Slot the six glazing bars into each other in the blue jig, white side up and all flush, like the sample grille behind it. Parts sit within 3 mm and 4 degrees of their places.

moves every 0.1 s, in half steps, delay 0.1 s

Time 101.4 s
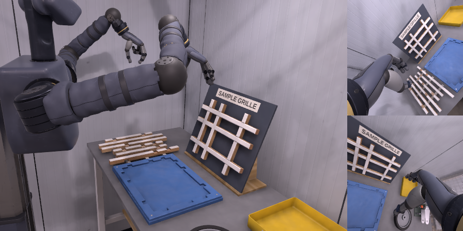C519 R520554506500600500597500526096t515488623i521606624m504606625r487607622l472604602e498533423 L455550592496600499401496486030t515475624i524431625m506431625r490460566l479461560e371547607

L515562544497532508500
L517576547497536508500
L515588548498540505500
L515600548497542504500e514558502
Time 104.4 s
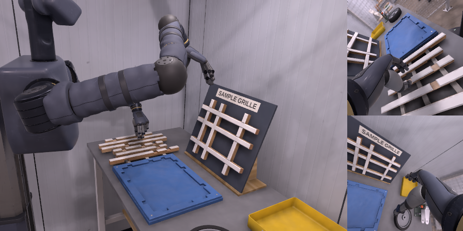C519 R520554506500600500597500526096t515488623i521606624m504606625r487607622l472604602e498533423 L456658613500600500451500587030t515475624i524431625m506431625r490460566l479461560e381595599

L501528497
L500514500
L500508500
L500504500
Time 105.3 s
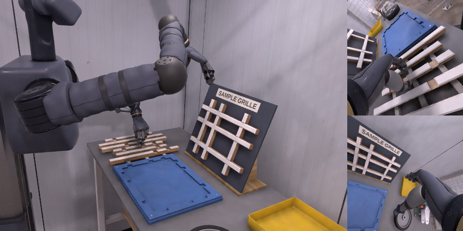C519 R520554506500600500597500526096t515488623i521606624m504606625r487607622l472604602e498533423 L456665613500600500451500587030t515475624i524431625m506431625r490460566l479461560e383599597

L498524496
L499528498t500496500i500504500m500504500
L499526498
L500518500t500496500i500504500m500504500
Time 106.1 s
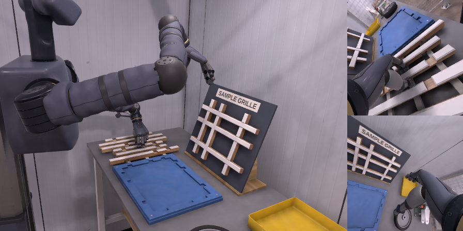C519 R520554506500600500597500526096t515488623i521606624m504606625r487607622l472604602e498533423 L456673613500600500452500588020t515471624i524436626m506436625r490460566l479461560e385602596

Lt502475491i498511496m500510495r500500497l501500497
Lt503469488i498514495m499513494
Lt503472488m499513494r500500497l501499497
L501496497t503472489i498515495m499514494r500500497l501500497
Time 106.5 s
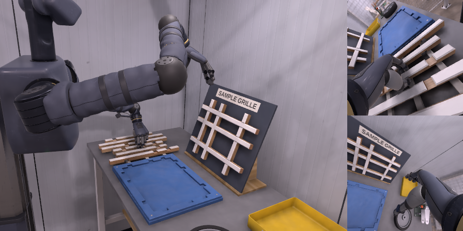C519 R520554506500600500597500526096t515488623i521606624m504606625r487607622l472604602e498533423 L456673613500600500452500588016t515469624i524437625m506437625r490460564l479461557e385602595

L501490497t503473489
L500484500t503475490i498514495m500513494r500500497l500500498
L500474500t502476491i498513496m500512495l500500498
L500466500t502478492i498511496m500511496r500500497l500500498
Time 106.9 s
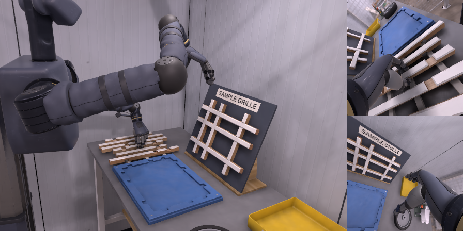C519 R520554506500600500597500526096t515488623i521606624m504606625r487607622l472604602e498533423 L456671613500600500452499588016t515468624i524437625m506437625r491460561l479461554e384601596

L500464500t502480493m499510496l500499498
L499470498t502481494i498510497r499499498
L500480500t502482494m499509496
L500490500i499509497l500499499
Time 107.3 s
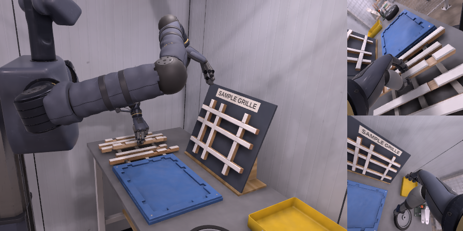C519 R520554506500600500597500526096t515488623i521606624m504606625r487607622l472604602e498533423 L456665613500600500452499588017t515469624i524437625m506437625r490460558l479460552e382598598

L500496500t502482494r500499499
L500498500i499510497l500499499
Lt502481494r500499499
hold
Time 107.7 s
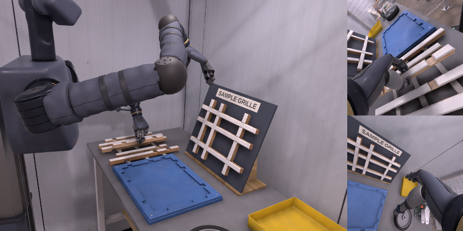C519 R520554506500600500597500526096t515488623i521606624m504606625r487607622l472604602e498533423 L456663613500600500452499588017t515469624i524437625m506437625r490459557l478459551e382598598

L501498497
L503494492t502480493m500509496r500498499
L507490483
L520486459
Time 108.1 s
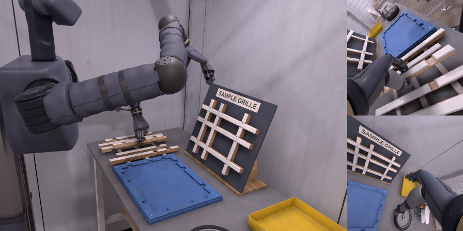C519 R520554506500600500597500526096t515488623i521606624m504606625r487607622l472604602e498533423 L456663612500600500452500588017t515469624i524437625m506437625r490458556l478458551e382598598

L532484430
L544488404t502481494
L552494389e514520488
L555498383497500499500e523526484
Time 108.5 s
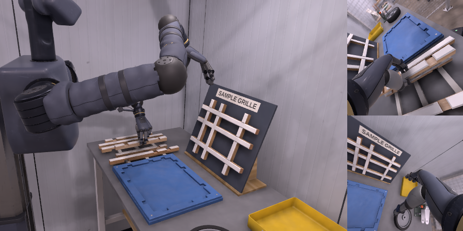C519 R520554506500600500597500526096t515488623i521606624m504606625r487607622l472604602e498533423 L462660599499600500452499588017t515469624i524437625m506437625r490457555l478458551e381599597

L557498382
L557500382
L554498381
L554498381
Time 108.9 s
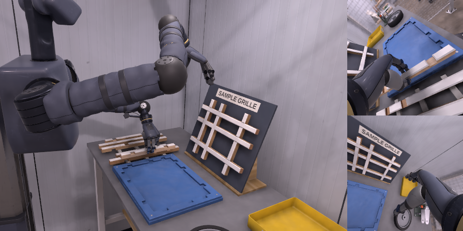C519 R520554506500600500597500526096t515488623i521606624m504606625r487607622l472604602e498533423 L474660574499600500452500588017t515469624i524437625m506437625r490457555l478458551e388606593

L555498383
L557498382
L556498380
L554498381499498498500
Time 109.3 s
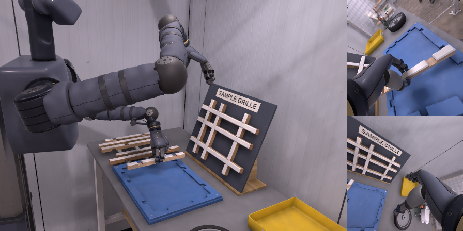C519 R520554506500600500597500526096t515488623i521606624m504606625r487607622l472604602e498533423 L486660548499600500452500588017t515469624i524437625m506437625r490457555l478458551e401614584

L555500383
L555504383
L552510384
L545518399
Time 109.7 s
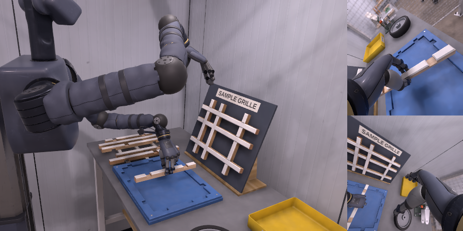C519 R520554506500600500597500526096t515488623i521606624m504606625r487607622l472604602e498533423 L498660523500600499451501587017t515469624i524437625m506437625r490457555l478458551e416620572

L539520418
L525520447499500498500
L511518472
L503514492
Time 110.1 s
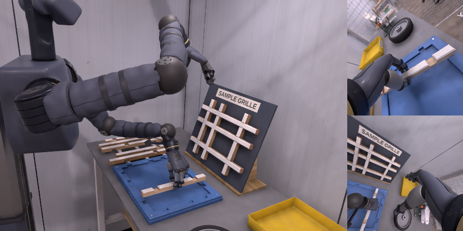C519 R521554506500600500597500526096t515488623i521606624m504606625r487607622l472604602e498533423 L507665505499600499452500587017t515469624i524437625m506437625r490457555l478458551e426623560

L499512498
hold
L500502500
hold
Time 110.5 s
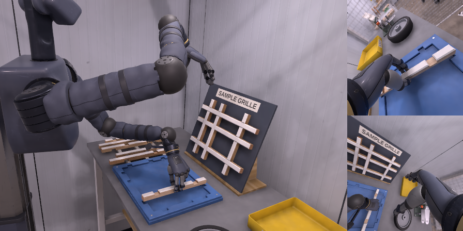C519 R520554506500600500597500526096t515488623i521606624m504606625r487607622l472604602e498533423 L507667504500600499451501587017t515469624i524437625m506437625r490457555l478458551e426623558

hold
hold
L501504502
L501508502501500502500
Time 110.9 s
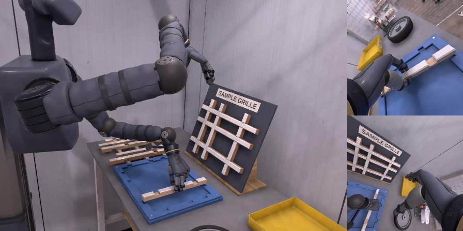C519 R520554506500600500597500526096t515488623i521606624m504606625r487607622l472604602e498533423 L507667504500600499452501587017t515469624i524437625m506437625r490457555l478458551e426623558

L500512500
L500516500
L499516498
L499512498
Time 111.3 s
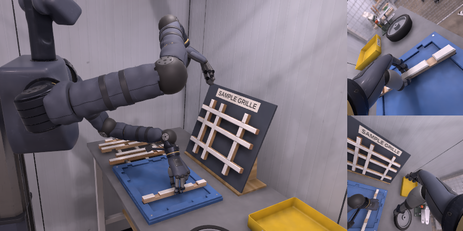C519 R521554506500600500597500526096t515488623i521606624m504606625r487607622l472604602e498533423 L508670504499600499451500587017t515469624i524437625m506437625r490457555l478458551e426624558

hold
L500502500
hold
hold
hold
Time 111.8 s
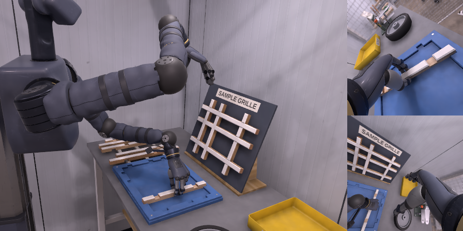C519 R520554506500600500597500526096t515488623i521606624m504606625r487607622l472604602e498533423 L508672504499600499451500587017t515469624i524437625m506437625r490457555l478458551e426624557

L500502500t501491498i499505499m500504499
L500504500t499500500i500501500m500501500
Lt500501500i500498500m500498500
Lt500502500i500497500m500497500
Lt500503500i500496500m500496500
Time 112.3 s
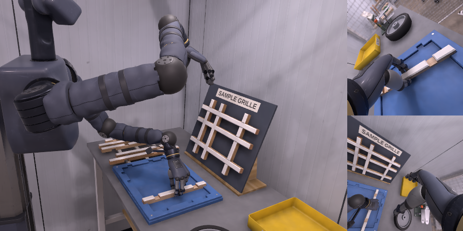C519 R520554506500600500597500526096t515488623i521606624m504606625r487607622l472604602e498533423 L508672504499600499451500587021t515471624i524436625m507436625r490457555l478458551e426624557

L498498501t500504500i500496500m500496500r500501502l500501501
L498492501i500497500r500504504l501502505
L500484500r500501505l500501504
L500472500m500499500r500501503l501502504
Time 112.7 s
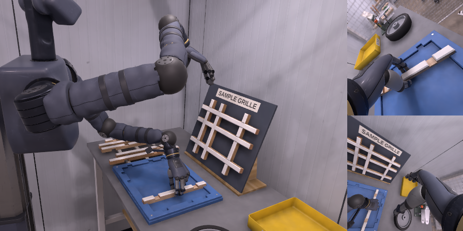C519 R520554506500600500597500526096t515488623i521606624m504606625r487607622l472604602e498533423 L507671504499600499451500587029t515475624i524432625m507432625r490459558l479460553e426624557

L498464501r500499504l500501504
L498466505r500500504l501501504
L495474516
L483476538r500500502
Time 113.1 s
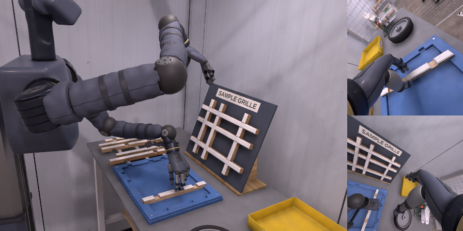C519 R520554506500600500597500526096t515488623i521606624m504606625r487607622l472604602e498533423 L507665505499600499452500587029t515475624i524431626m507431625r490459564l479461558e426623559

L471476562l500500501
L461484587r500501501
L455494601r500501501
L451500607
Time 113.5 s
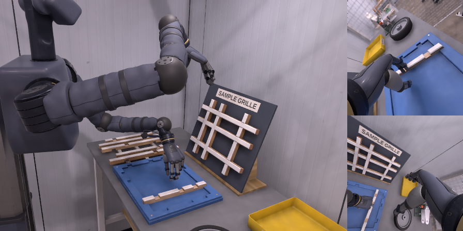C519 R520554506500600500597500526096t515488623i521606624m504606625r487607622l472604602e498533423 L500661520500600499451500587029t515475624i524431626m507431625r490459565l479461560e420621568

L451500607r500500501e436482555
L453500607
L452500605
L452500605
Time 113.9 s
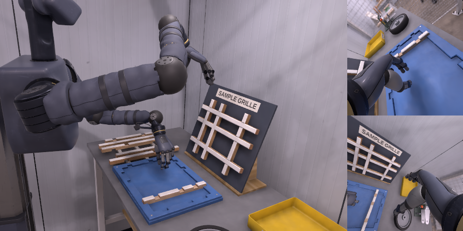C519 R520554506500600500597500526096t515488623i521606624m504606625r487607622l472604602e498533423 L490660543500600499451501587029t515475624i524431626m507431625r490460566l479461560e406617580

L453502607
L453502607
L453502607
L453504607502500499500
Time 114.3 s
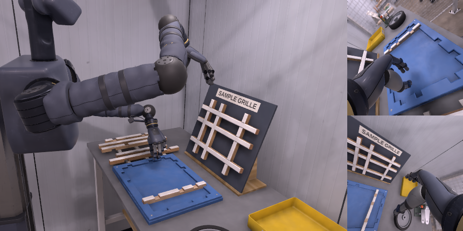C519 R520554506500600500597500526096t515488623i521606624m504606625r487607622l472604602e498533423 L480661565500600499451501587029t515475624i524431626m507431625r490460566l479461560e394610589

L454508604
L458512590
L466514575
L477514547
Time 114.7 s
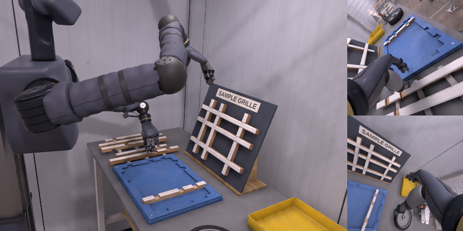C519 R520554506500600500597500526096t515488623i521606624m504606625r487607622l472604602e498533423 L470663586501600500451501587029t515475624i524431626m507431625r490460566l479461560e386603594

L488514524
L497512508
L501508502
hold
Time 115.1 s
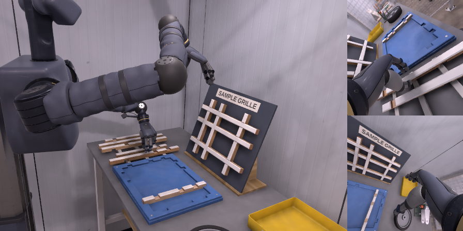C519 R520554506500600500597500526096t515488623i521606624m504606625r487607622l472604602e498533423 L468665591500600500451500587029t515475624i524431626m507431625r490460566l479461560e385603595

hold
hold
L499508498
L497518499501500502500
L497526499
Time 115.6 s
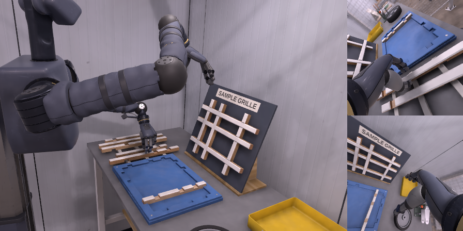C519 R520554506500600500597500526096t515488623i521606624m504606625r487607622l472604602e498533423 L468667591500600500452500587029t515475624i524431626m507431625r490460566l479461560e385603594

L500526500t500496500i500505500m500504500
L499524498t500495500i500506500m500505500
L500518500t500495500i500506500
L500510500t500495500i500502500m500505500
